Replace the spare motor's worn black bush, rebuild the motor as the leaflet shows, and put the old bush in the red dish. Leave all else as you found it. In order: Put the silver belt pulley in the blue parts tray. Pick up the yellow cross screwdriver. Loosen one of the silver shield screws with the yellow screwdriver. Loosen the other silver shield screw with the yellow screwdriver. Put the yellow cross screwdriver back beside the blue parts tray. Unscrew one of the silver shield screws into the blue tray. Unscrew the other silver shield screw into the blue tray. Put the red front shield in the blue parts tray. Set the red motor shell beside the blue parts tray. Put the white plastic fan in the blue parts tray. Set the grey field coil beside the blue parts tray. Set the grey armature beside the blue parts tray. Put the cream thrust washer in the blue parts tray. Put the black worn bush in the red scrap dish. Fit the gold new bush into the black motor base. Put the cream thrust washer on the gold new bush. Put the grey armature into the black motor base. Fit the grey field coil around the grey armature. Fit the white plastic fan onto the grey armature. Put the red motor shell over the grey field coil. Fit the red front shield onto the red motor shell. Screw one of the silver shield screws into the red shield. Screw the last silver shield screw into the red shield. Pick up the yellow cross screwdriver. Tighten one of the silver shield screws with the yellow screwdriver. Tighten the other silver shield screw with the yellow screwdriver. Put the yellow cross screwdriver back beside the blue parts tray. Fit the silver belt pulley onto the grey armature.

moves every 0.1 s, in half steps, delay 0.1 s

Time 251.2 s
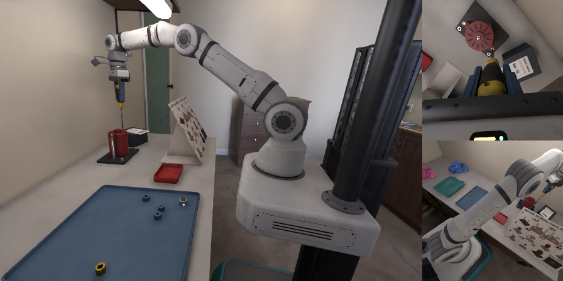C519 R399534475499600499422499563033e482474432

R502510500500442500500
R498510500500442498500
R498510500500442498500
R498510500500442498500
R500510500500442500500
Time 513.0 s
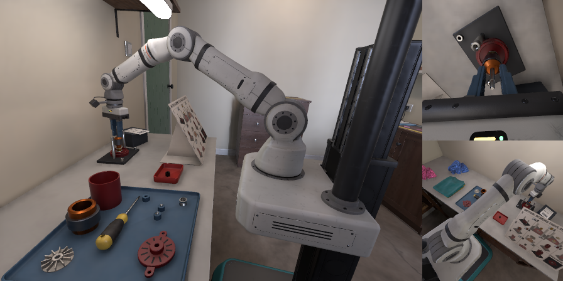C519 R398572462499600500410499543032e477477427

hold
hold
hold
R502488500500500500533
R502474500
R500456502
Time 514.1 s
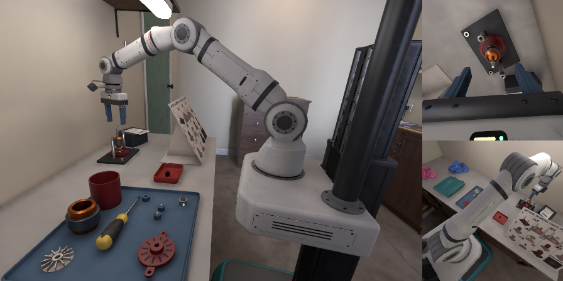C519 R398553460499600500410499543073e481469425

R518484414
R521498409
R523506409
R525508408
R525506408
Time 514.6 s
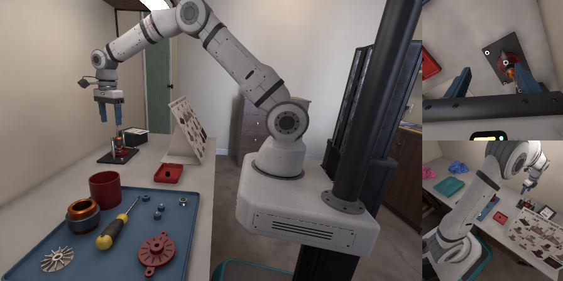C519 R404553437499600501410499543073e487459413

R527504408
R527504408
R526504406
R525508408
R525510408
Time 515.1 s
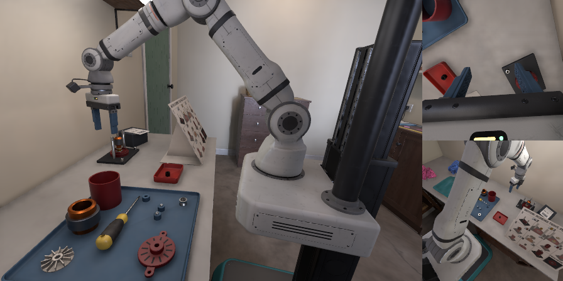C519 R410554414499600501410499543073e492452402

R523510409
R523510409
R523510409
R524510406
R524512406
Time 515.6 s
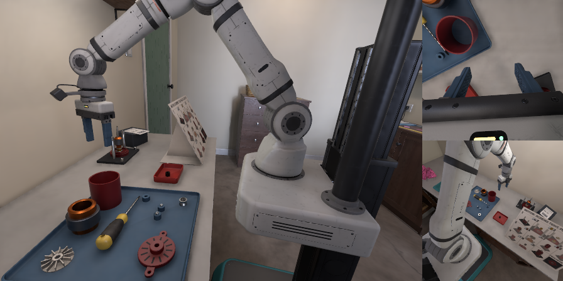C519 R416557391499600501410499543073e495448392

R524512406
R525512408
R523508409
R521510411
R519510413
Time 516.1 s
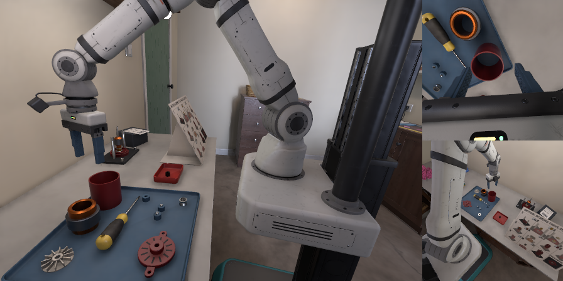C519 R422560367499600501410499543073e497448381

R519510422
R519508432
R515516447
R511528459
R506542475
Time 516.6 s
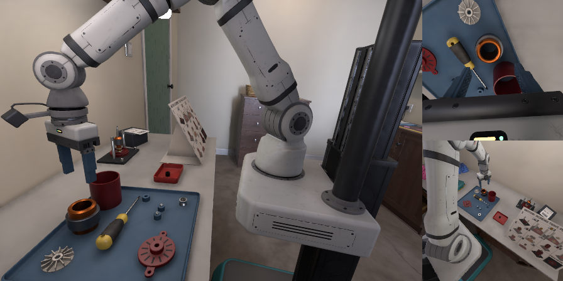C519 R426564351499600501410499543073e497449374

R504548489
R502546498
R500540502
R500530502
R500520500
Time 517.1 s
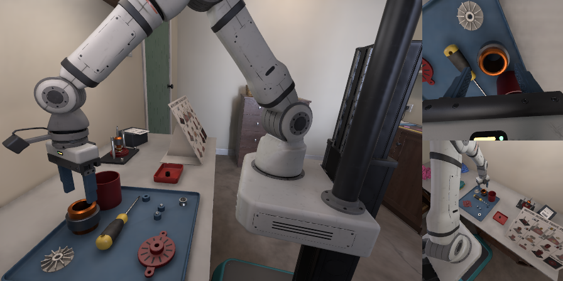C519 R427575350499600500410499543073e493454372

R500510500
hold
hold
hold
R500502500
R500506502
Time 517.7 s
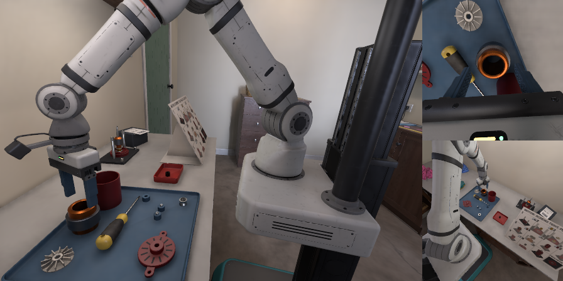C519 R427576350499600500410499543073e492454371

R500510502
R500512502
R500512502
R500512502
R498512502
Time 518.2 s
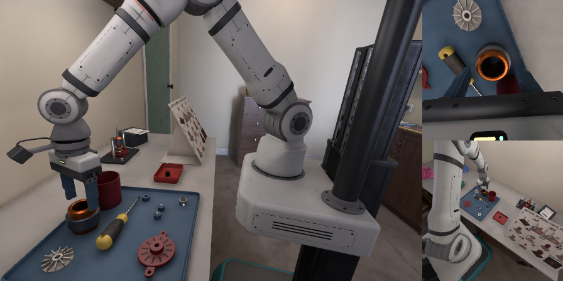C519 R427579350499600500410499543073e491456371

R498512500
R498510500
R500510500
R500510500
R500512500
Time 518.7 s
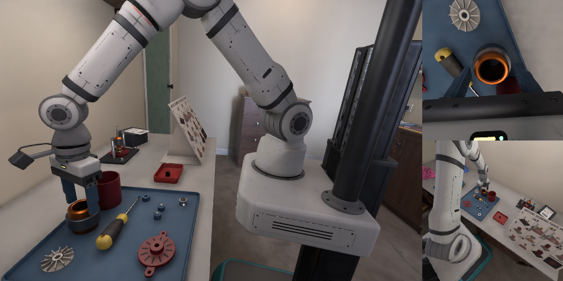C519 R426582351499600500410499543073e489457371

R500508498
R500504500
hold
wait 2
R502500500500500500460
R502500500500500500460
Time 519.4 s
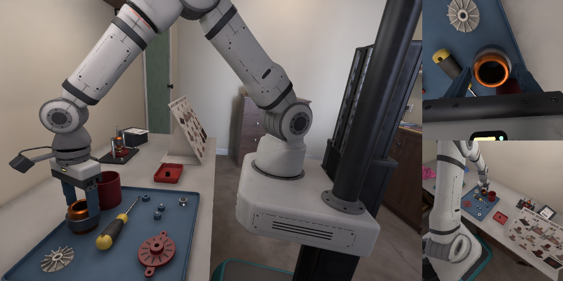C519 R426583351499600500410499543073e488458371

R500500500500500500460
R500500500500500500460
R500500500500500500490
R500500500500500500490
R500500500500500500490
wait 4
R500490500
R500482500
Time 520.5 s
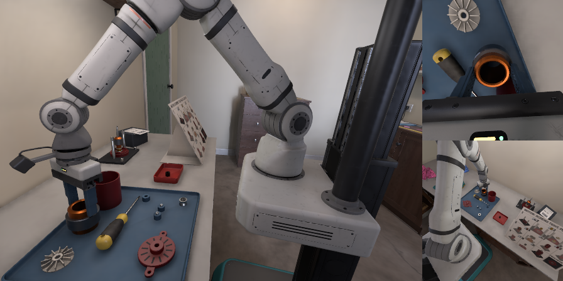C519 R426583350499600500410499543058e489458371

R500472500
R502466500
R500454500
R500444500
R500430500
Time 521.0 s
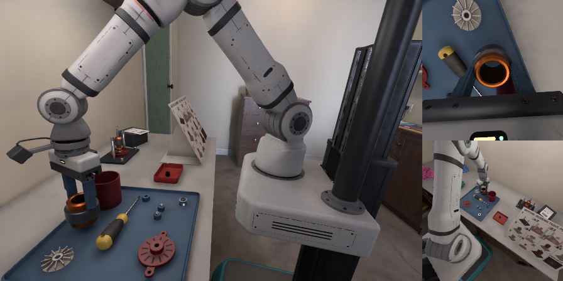C519 R426576350500600500410499543058e493454372

R502420502
R502410500
R502406502
R498408511
R495418527
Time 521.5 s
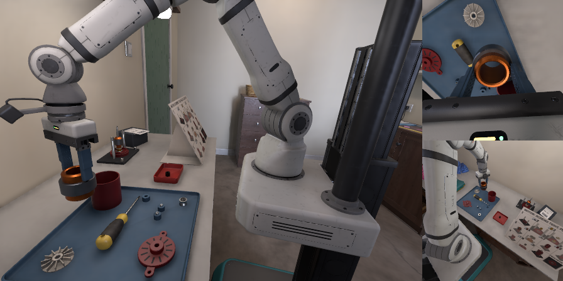C519 R427555351499600500410499543058e502446375

R488446557
R481470580
R478486593
R476488596
R480488593
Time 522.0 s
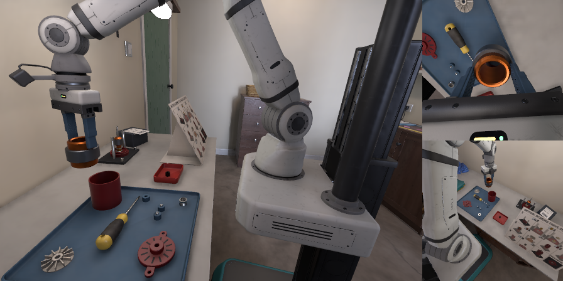C519 R422545368500600500410500543058e503443384

R482488593
R482488593
R480486593
R480484593
R479484591
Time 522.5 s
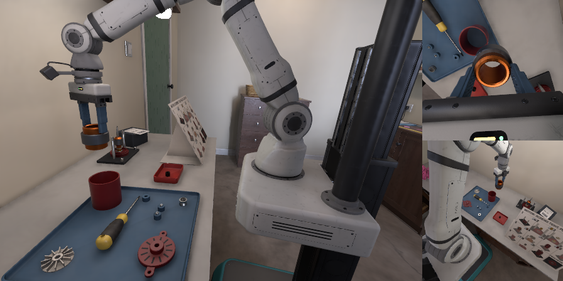C519 R417543392500600500410500543058e501444393

R481486591
R479488591
R477490591
R478490593
R478490593
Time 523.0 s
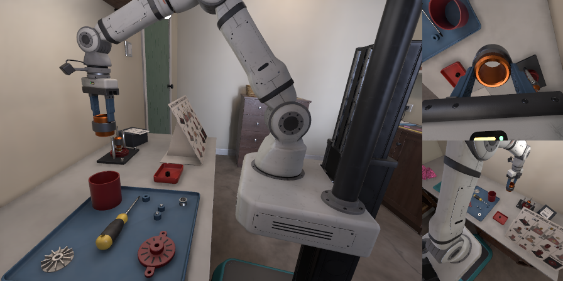C519 R411541415500600500410500543058e497448403

R476492596
R476494594
R475496592
R477496591
R477496589
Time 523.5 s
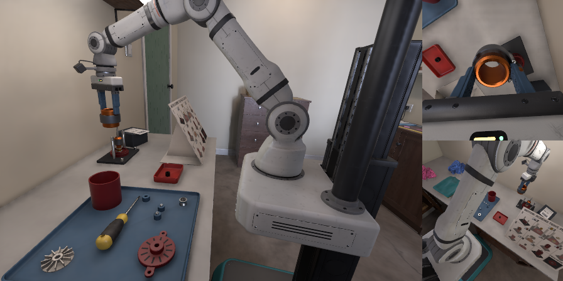C519 R405540439500600500410500543058e490456414

R476496583
R478496573
R482498562
R487502551
R492512536
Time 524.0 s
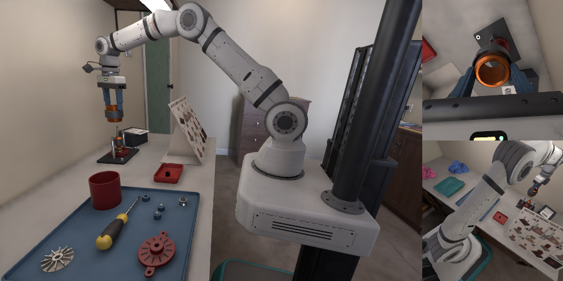C519 R399540458500600500410500543058e484466423

R496520521
R497526509
R498528502
R500532500
R502532498
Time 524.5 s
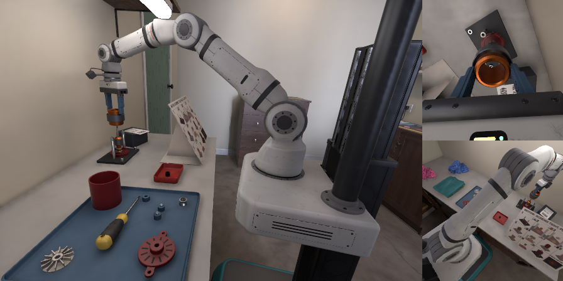C519 R398547462499600500410499543058e482469425

R502532500
R500532500
R500532502
R500530502
R500522500
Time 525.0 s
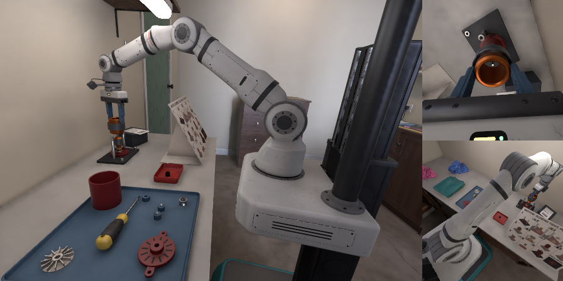C519 R398557462500600500410499543058e480472426

R502516500
R502508498
R502500500
hold
hold
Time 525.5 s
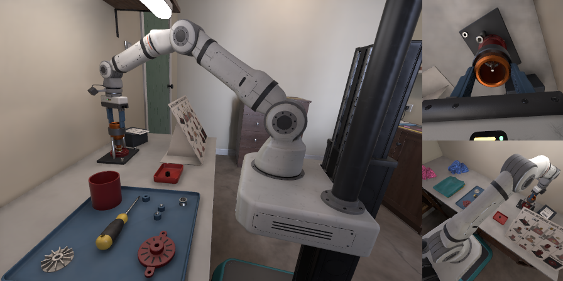C519 R398560462499600500410499543058e480473426

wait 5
R502496500
R502498500
R502502502
R502506502
R502508500
R502508498
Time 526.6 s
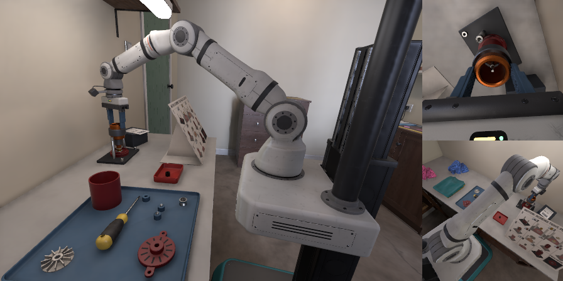C519 R398562462500600500410499543058e479473427

R500506498
R500506500
R500506500
R502506500
R502506500
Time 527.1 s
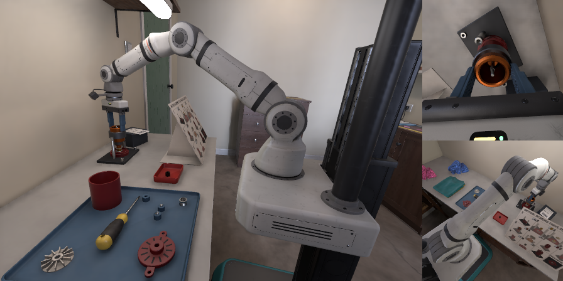C519 R398565462499600500410499543058e479474427

R502506500
R502508500
R502508500
R502508502
R502508502
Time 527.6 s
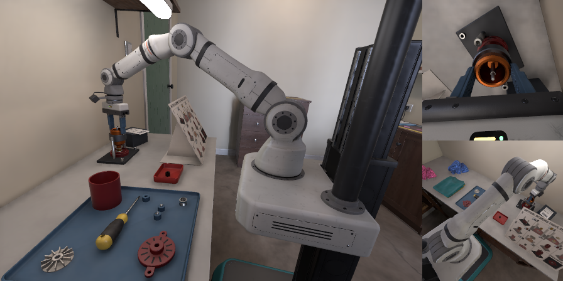C519 R398568462499600500410499543058e478475427

R502508500
R502506498
R500506498
R500506500
R500506500
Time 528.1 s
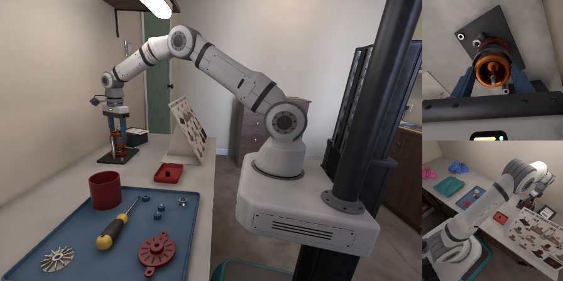C519 R398571462500600500410499543058e477477427

R502504500
R502506500
R500508500
R500508500
R500504500
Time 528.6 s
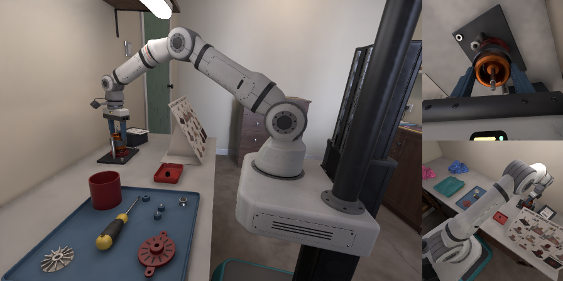C519 R398574462499600500410499543058e477478428

R502504500
R502502500
R502502500
R502502500
R502502500
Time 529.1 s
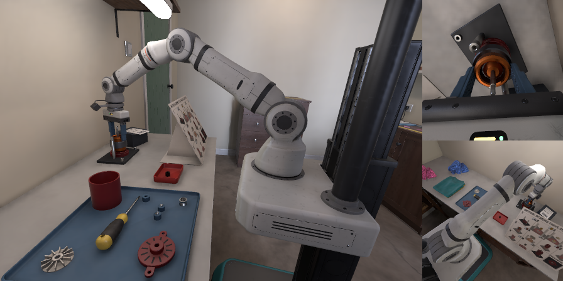C519 R398576462499600500410499543058e476479428

R500502500
R500500500
R500500500
R500500500
R500502500
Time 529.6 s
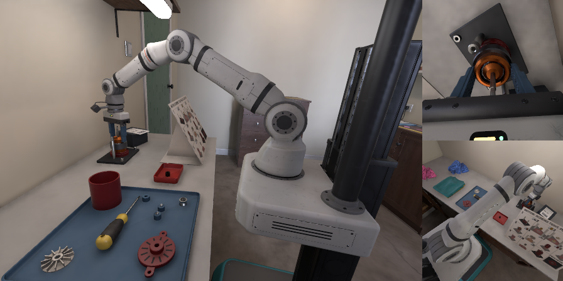C519 R398577462499600500410499543058e476479428

R502502498
R502502498
R502504500
R500496500
hold
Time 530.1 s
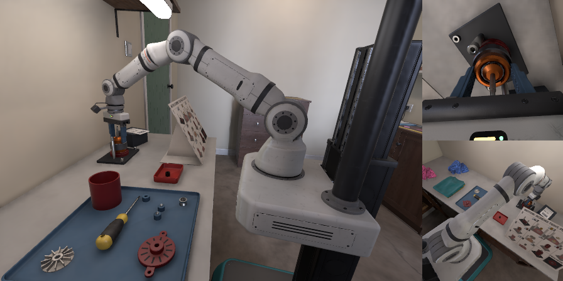C519 R398578462499600500410499543058e476480428

hold
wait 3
R502500500500500500514
hold
hold
hold
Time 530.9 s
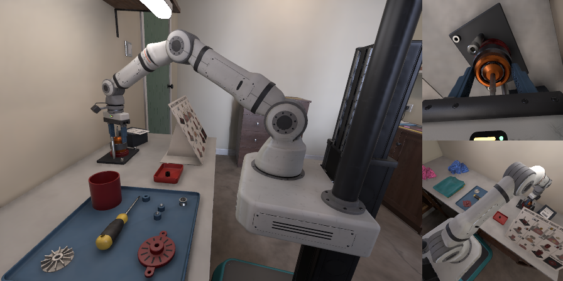C519 R398578462499600500410499543071e476480428

hold
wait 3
R500488500
R500478500
R498464500
R500456500
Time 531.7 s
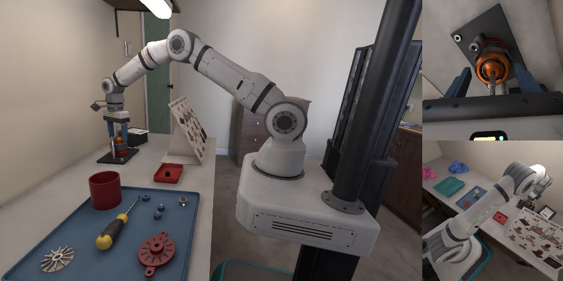C519 R398574462499600500410499543072e477478428

R500448500
R500446500
R500444500
R500446500
R502446500
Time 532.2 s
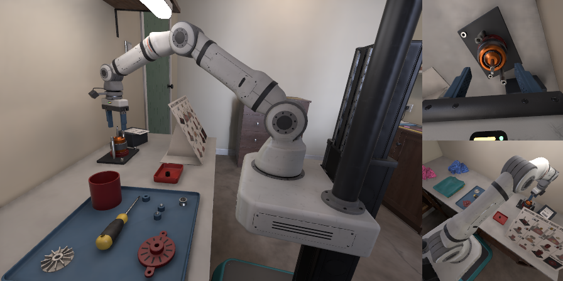C519 R398560462499600500410499543072e479473427

R502450500
R502458500
R500464500
R500474500
R500482500
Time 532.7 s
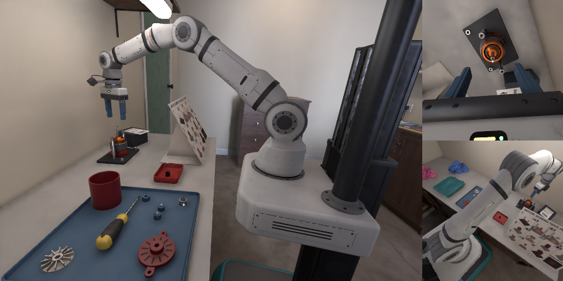C519 R398550462499600500410499543072e481470426

R500492500
hold
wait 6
R504502489500500500493
R508504476
R514504461
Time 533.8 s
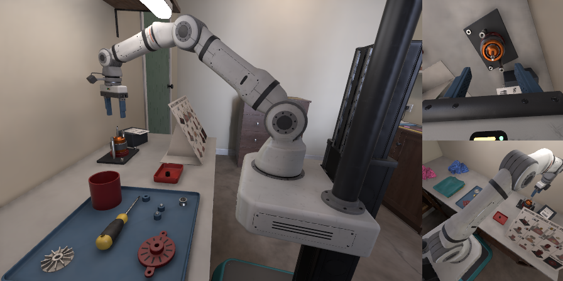C519 R399550461500600500410499543066e482468425

R518504450
R525506435
R529508422
R532508413
R531506411
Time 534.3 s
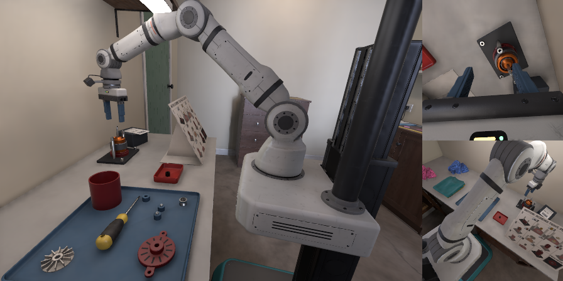C519 R404552446499600501410499543065e487459416

R531506409
R531508409
R531508411
R531506411
R527508410
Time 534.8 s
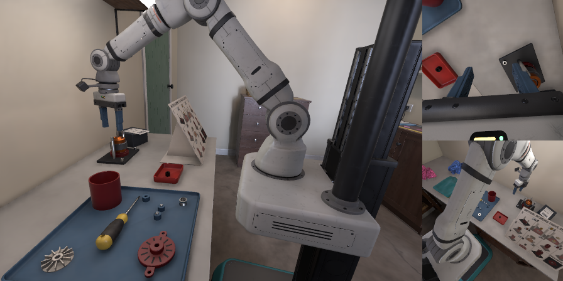C519 R412554423499600501410499543065e494451405

R523510409
R518512407
R518510407
R518510407
R518510407
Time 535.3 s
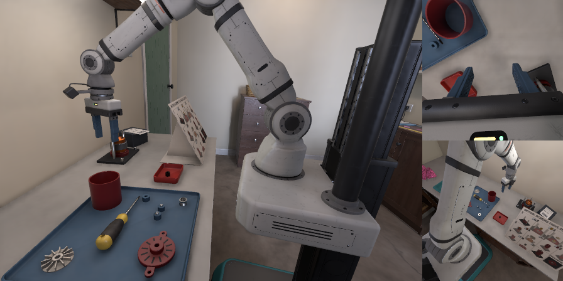C519 R418556400499600501410499543065e497447395

R518512406
R516510404
R514510404
R514508406
R514510406
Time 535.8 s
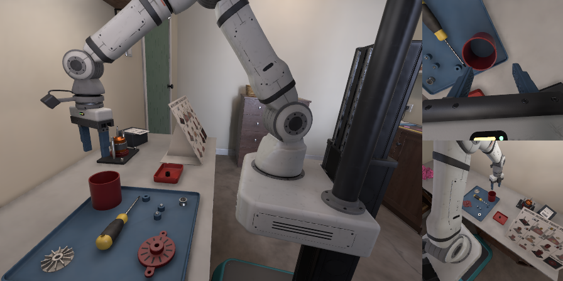C519 R422559375499600501410499543065e498447384

R516510404
R514510406
R515510408
R513512410
R513518412
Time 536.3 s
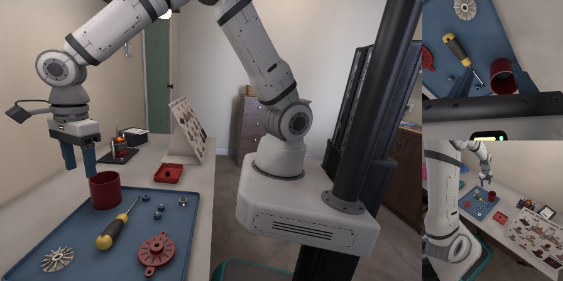C519 R426562352500600501410499543065e498449373

R508532417
R503542424
R497548434
R497548446
R497546460
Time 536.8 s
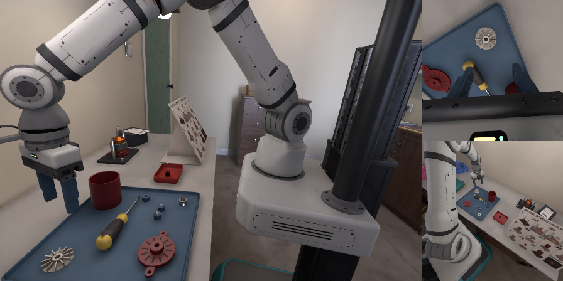C519 R427571332500600501410499543065e493457363

R499546470
R499546482
R501546492
R500544498
R502540500
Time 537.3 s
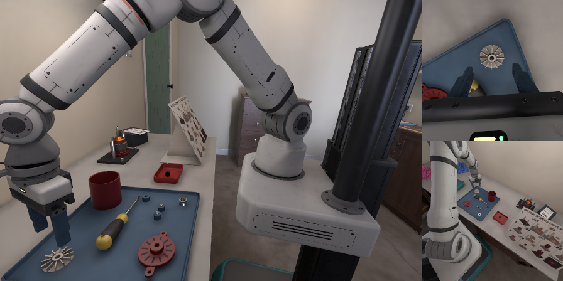C519 R426583327500600501410499543065e488464358

R502530500
R500522500
hold
R500504500
hold
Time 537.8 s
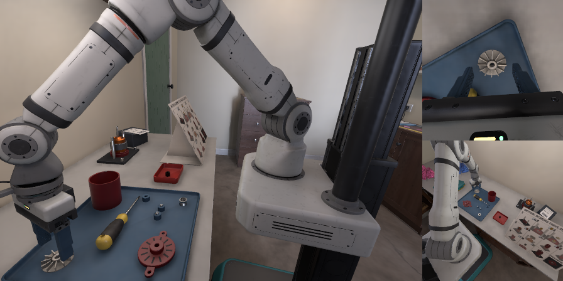C519 R426589327500600500410499543065e486466357

hold
hold
R500502500
R500506500
R500510498
R500512498
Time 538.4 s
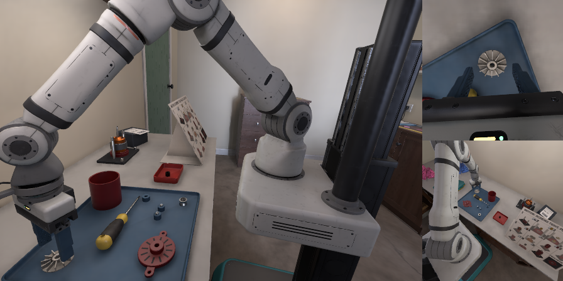C519 R426590327500600500410499543065e486467357

R502512500
R502512500
R500512500
R500512498
R500512500
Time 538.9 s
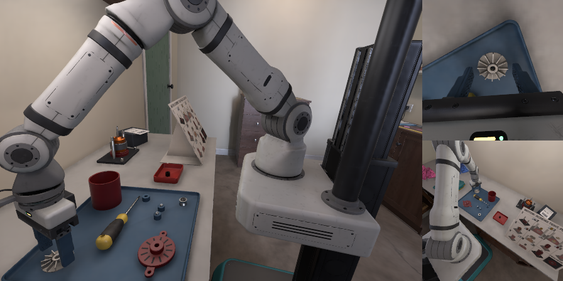C519 R426593326500600500410499543065e485469356

R502512500
R502512500
R502510498
R500506498
hold
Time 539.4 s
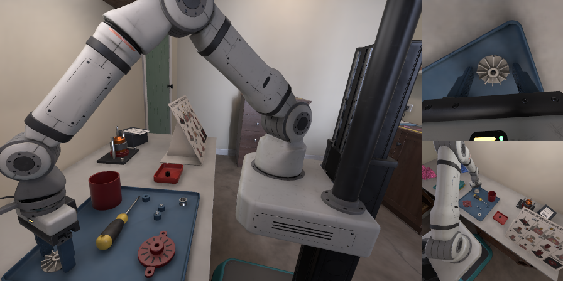C519 R427596326500600500410499543065e484470355

hold
R500500500500500500495
hold
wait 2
R500500500500500500495
hold
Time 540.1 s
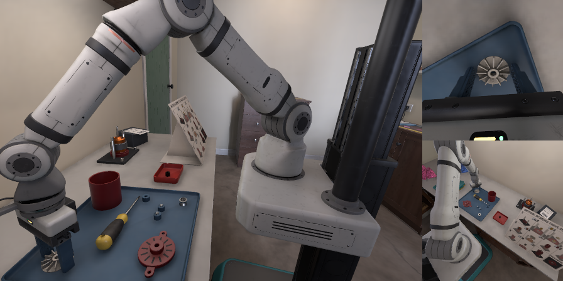C519 R427596326499600500410499543056e484470355

R500500500500500500495
hold
hold
hold
R500500500500500500495
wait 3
R500490502
R500478502
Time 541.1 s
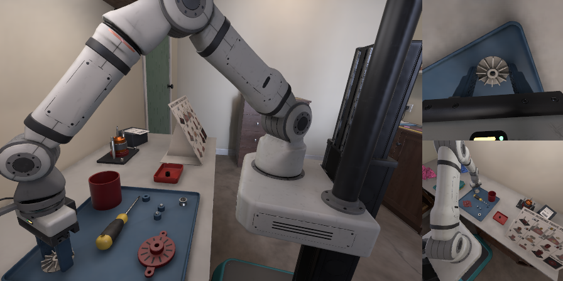C519 R427595326500600500410499543053e484470356

R500462502
R502454502
R502444500
R504436497
R502424498
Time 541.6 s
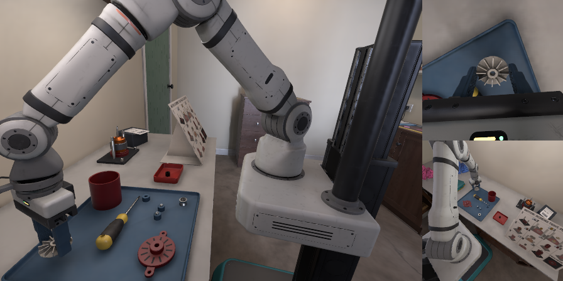C519 R427583326499600500410499543053e489463358

R501416504
R499418527
R494430550
R492452570
R490472583
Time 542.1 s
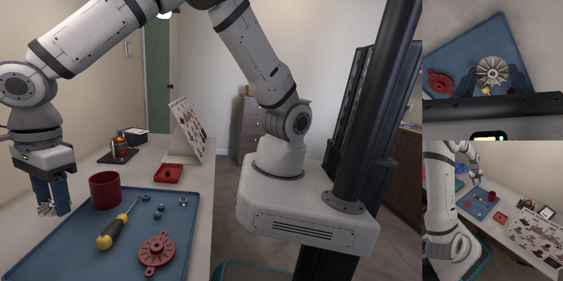C519 R426565335499600500410499543053e496453366

R489484591
R490486595
R490486595
R490484593
R490484593
